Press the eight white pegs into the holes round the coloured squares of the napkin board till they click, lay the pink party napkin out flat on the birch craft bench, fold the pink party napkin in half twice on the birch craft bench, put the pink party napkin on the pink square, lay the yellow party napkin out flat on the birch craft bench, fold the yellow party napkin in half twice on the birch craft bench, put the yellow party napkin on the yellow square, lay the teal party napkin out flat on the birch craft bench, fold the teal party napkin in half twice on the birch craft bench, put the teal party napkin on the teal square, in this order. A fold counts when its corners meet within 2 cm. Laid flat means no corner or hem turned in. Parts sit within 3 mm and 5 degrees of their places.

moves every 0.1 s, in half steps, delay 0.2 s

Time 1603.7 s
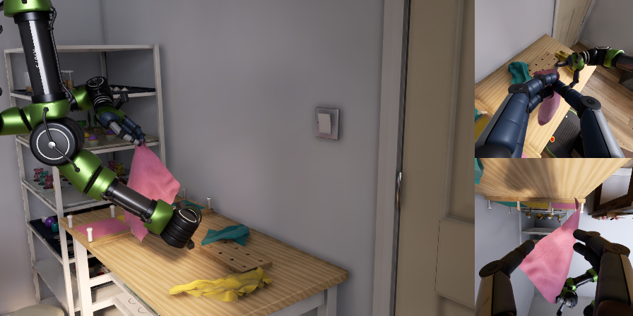C512 R446613575445526580420513441060t500461645i512538647m488538647e398543512 L425559594572563471466496406000t500505646i512496647m488494648e313542594

R496504509502500509500 L499500494496522487500
R496502507 L497498495498516489500
R497500504501502504500 L496498497499510494500
hold
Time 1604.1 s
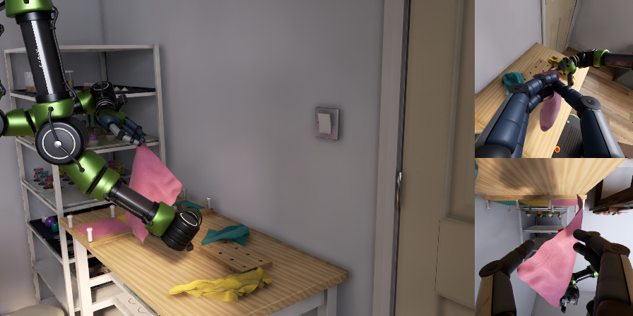C512 R446614577444522580420510441060t500461645i512538647m488538647e401543513 L426559593573555460453498412000t500505646i512496647m488494648e316542595

hold
hold
hold
hold
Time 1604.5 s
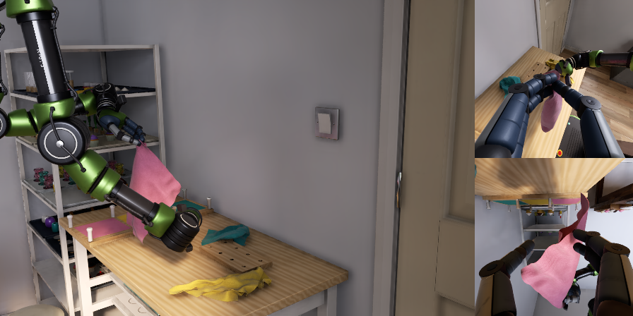C512 R445614578445521581419508442060t500461645i512538647m488538647e402543513 L426559592573553457449499414000t500505646i512496647m488494648e317543595

hold
hold
hold
hold
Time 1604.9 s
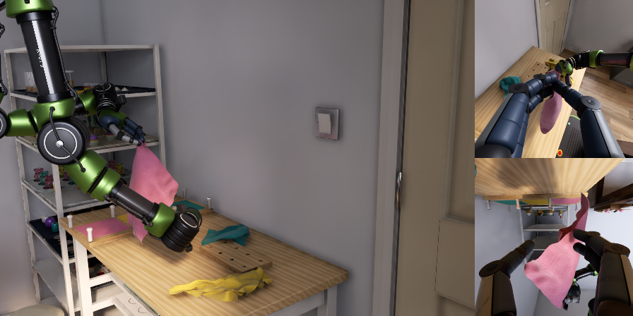C512 R445614578445521581419508442060t500461645i512538647m488538647e402543513 L426559592573553457449499414000t500505646i512496647m488494648e317543595

hold
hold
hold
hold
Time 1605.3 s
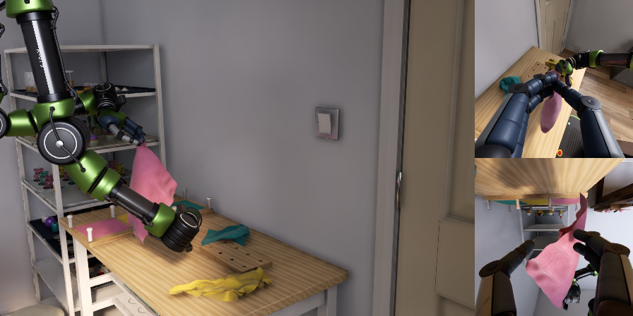C512 R445614578445521581419508442060t500461645i512538647m488538647e402543513 L426559592573553457449499414000t500505646i512496647m488494648e317543595

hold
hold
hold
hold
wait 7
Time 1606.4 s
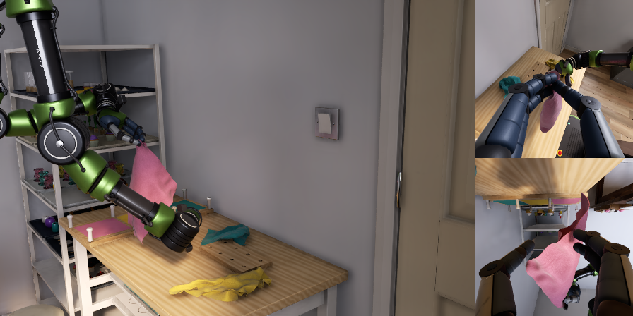C512 R445614578445521581419508442060t500461645i512538647m488538647e402543513 L426559592573553457449499414000t500505646i512496647m488494648e317543595

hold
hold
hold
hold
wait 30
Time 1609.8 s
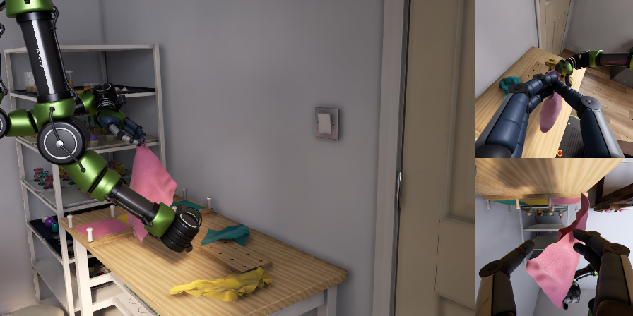C512 R445614578445521581419508442060t500461645i512538647m488538647e402543513 L426559592573553457449499414000t500505646i512496647m488494648e317543595

R507496497500494492500t500497500i500504500m500503500
R517492497497488485500t500495500i500505500m500505500
R531484496494482476500
R540478494494480470500
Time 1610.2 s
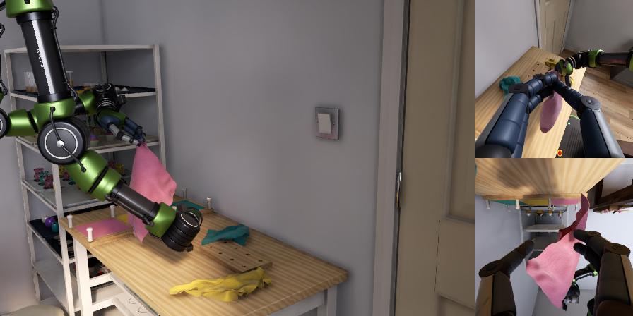C512 R446613577444522580420510441063t500460645i512539647m488539647e402543513 L426559592573553457449499414000t500505646i512496647m488494648e317543595

R546474493494476466500
R546474493493476464500
R544476496492474466500
R540476502492474466500
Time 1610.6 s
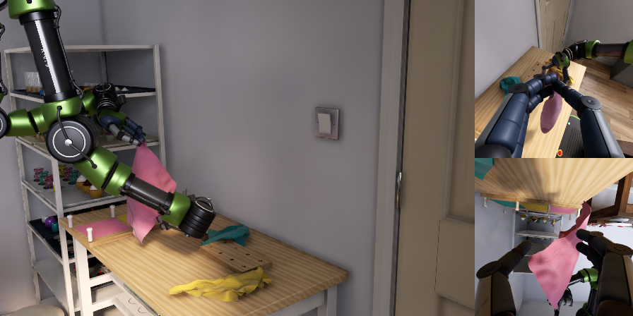C512 R453611576439535572430521431070t500456645i512542647m488543647e406542513 L426559592573553457449499414000t500505646i512496647m488494648e317543595

R533474509492474466500
R528472514493474464500
R523472519495474464500
R520472522495474464500
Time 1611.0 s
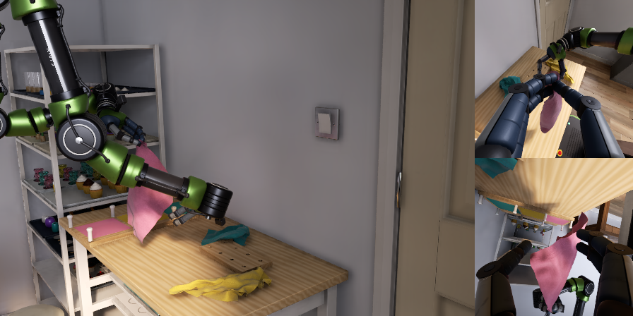C512 R460607577438550561447530421070t500456645i512542647m488543647e411541515 L426559592573553457449499414000t500505646i512496647m488494648e317543595

R515472525495474464500
R515472527493474464500
R513474529492476466500
R512474531492476466500
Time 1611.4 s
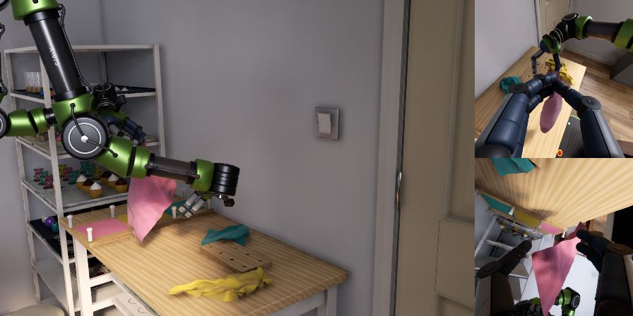C512 R463603580442565549467536413070t500456645i512542647m488543647e412541516 L426559592573553457449499414000t500505646i512496647m488494648e317543595

R510474533494474466500
R508472532495474464500
R506472532495474464500
R502474531493474464500
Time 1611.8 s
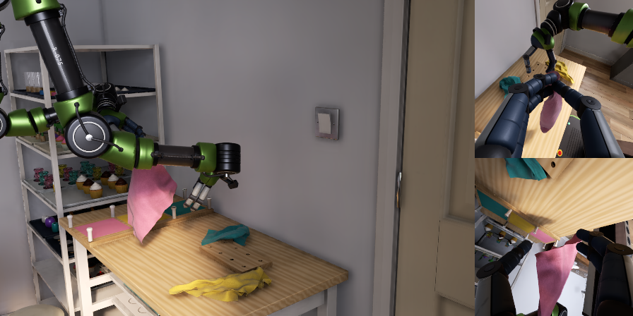C512 R466599585450577538487537408070t500456645i512542647m488543647e413541518 L426559592573553457449499414000t500505646i512496647m488494648e317543595

R497474534492476466500
R493476535492476466500
R486476538494476466500
R480478539495474464500
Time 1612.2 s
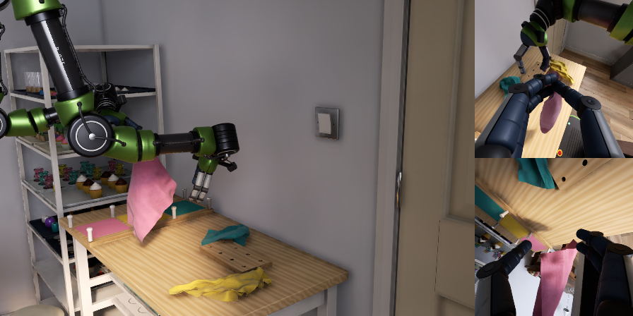C512 R467595591462588528509534406070t500456645i512542647m488543647e412541520 L426559592573553457449499414000t500505646i512496647m488494648e317543595

R476480540495474464500
R474482540494474466500
R475484534496478471500
R480488527496484477500
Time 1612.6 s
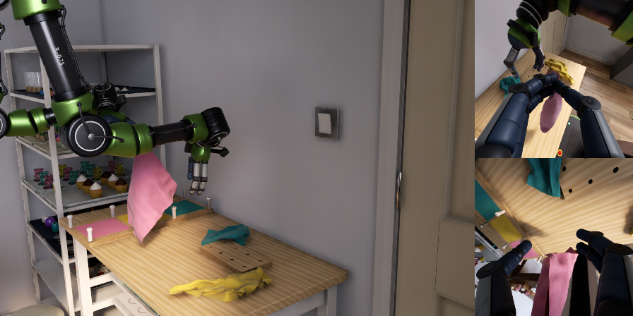C512 R464592597477595521529527408070t500456645i512542647m488543647e410541522 L426559592573553457449499414000t500505646i512496647m488494648e317543595

R487492516497490485500
hold
hold
hold
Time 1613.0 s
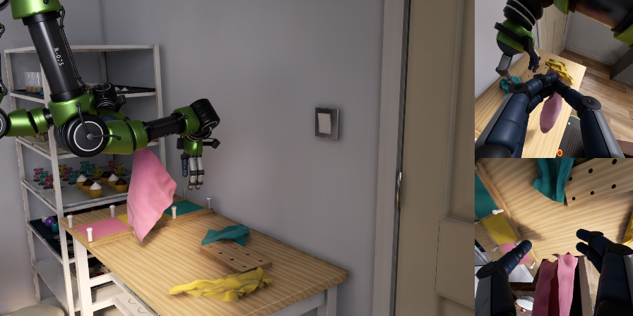C512 R461590601488598517540520411070t500456645i512542647m488543647e408541523 L426559593573553457449499414000t500505646i512496647m488494648e317543595

hold
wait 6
R493502495500496500500t500505500i500495500m500495500
R484504491500494498500
R474508487499490496500t500505500i500495500m500495500
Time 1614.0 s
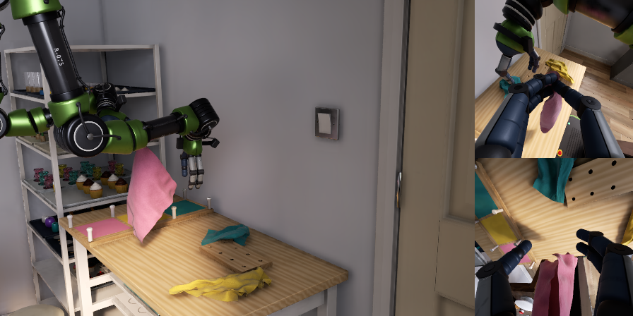C512 R461590602488598517541520411070t500456645i512542647m488543647e407541523 L426559593573553457449499414000t500505646i512496647m488494648e317543595

R469510484497486495500t500503500
R467510483497484495500t500514498i500489499m500489499
R465512481497482495500t500506500i500496500m500496500
R465512481497482495500t500515497i500488498m500488498
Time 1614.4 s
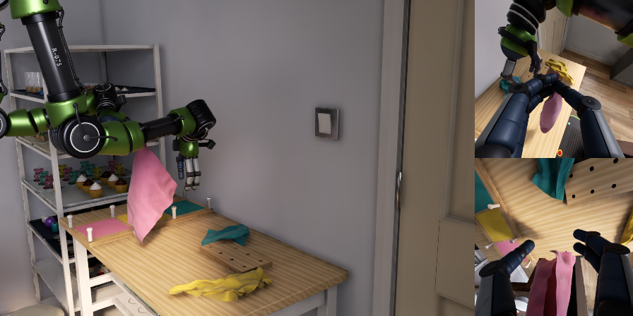C512 R458592600489598515546519413060t500461645i512538647m488538647e405542521 L426559593573553457449499414000t500505646i512496647m488494648e317543595

R467510481497484495500t500494501i500504500m500504500
R471508484497486495500
R476506487499488496500m500507501
R484504491
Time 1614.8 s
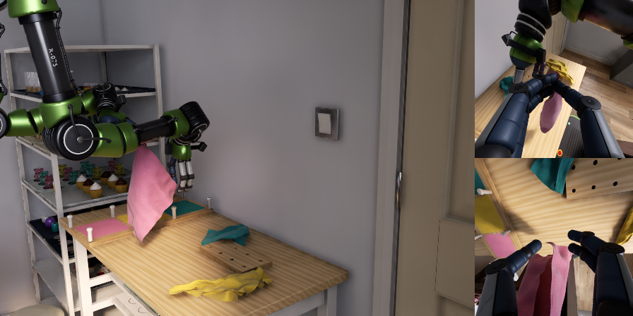C512 R453594597490599512555516418040t500473644i512529646m488529645e402542519 L426559593573553457449499414000t500505646i512496647m488494648e317543595

R491502494
hold
hold
hold
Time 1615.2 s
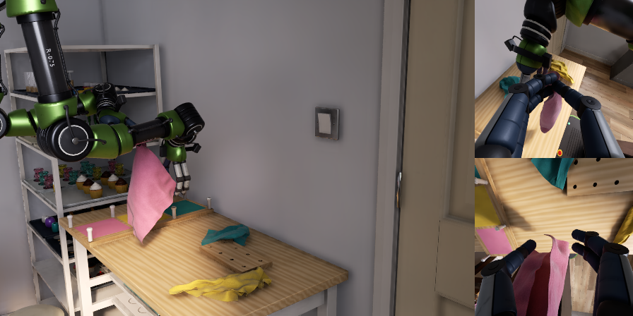C512 R450595595492599512559514421056t500463645i512536646m488536646e400543517 L426559593573553457449499414000t500505646i512496647m488494648e317543595

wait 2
Rt500504500i500496500m500496500
Rt500505500i500495500m500495500
Rt500505500
Rt500505500i500495500m500495500
Rt500505500i500495500m500495500
Rt500505500i500495500m500495500
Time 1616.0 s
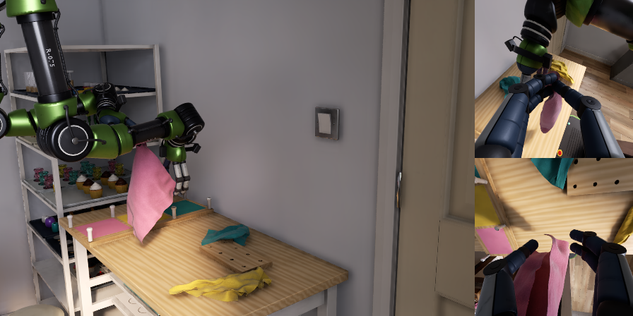C512 R450595595492599511559514421048t500467645i512532646m488532647e400543517 L426559593573553457449499414000t500505646i512496647m488494648e317543595

Rt500505500i500495500m500495500
Rt500505500i500495500m500495500
Rt500505500i500495500m500495500
Rt500505500i500496500m500495500
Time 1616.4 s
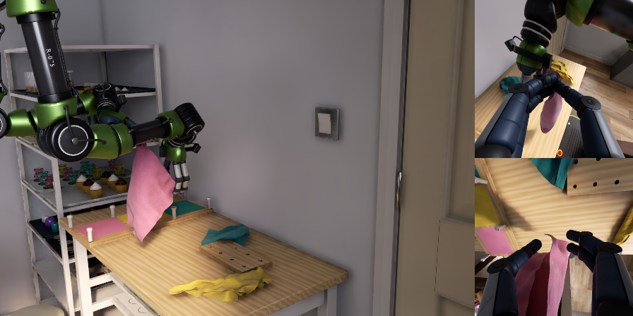C512 R450595595492599511559514421037t500473645i512527646m488527646e400543517 L426559593573553457449499414000t500505646i512496647m488494648e317543595

Rt500505500i500495500m500495500
Rt500505500i500496500m500495500
Rt500505500i500496500m500495500
Rt500505500i500496500m500495500
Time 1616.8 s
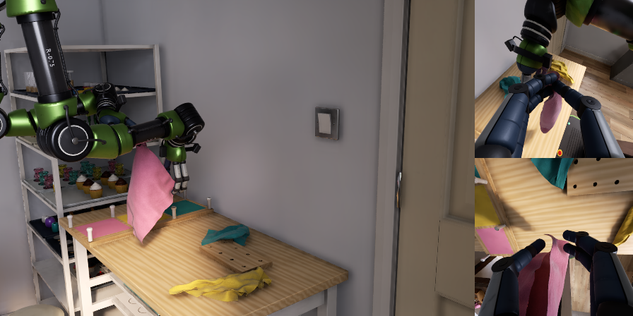C512 R450595595492599511559514421026t500479645i512522646m488521646e400543517 L426559593573553457449499414000t500505646i512496647m488494648e317543595

Rt500505500i500496500m500495500
Rt500505500i500496500m500495500
Rt500505500i500496500m500495500
Rt500505500i500496500m500495500
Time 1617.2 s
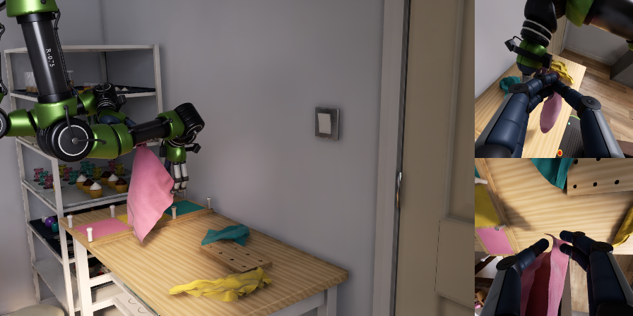C512 R450595595492599511559514421015t500484645i512517646m488516647e400543517 L426559593573553457449499414000t500505646i512496647m488494648e317543595

Rt500505500i500495500m500495500
Rt500505500i500495500m500495500
Rt500505500i500495500m500495500
Rt500505500i500495500m500495500
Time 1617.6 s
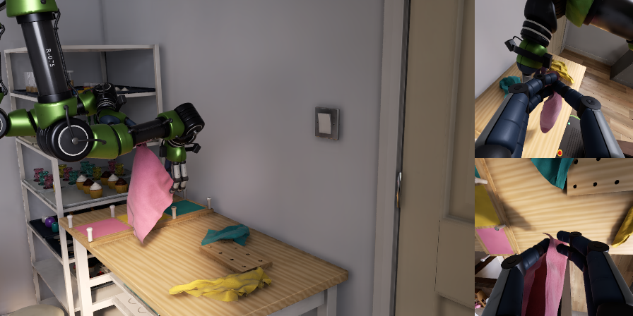C512 R450595595492599511559514421004t500490646i512512646m488510647e400543517 L426559593573553457449499414000t500505646i512496647m488494648e317543595

Rt500505500i500495500m500495500
Rt500505500i500495500m500494500
Ri500494500m500493499
Rt500502498i500493499
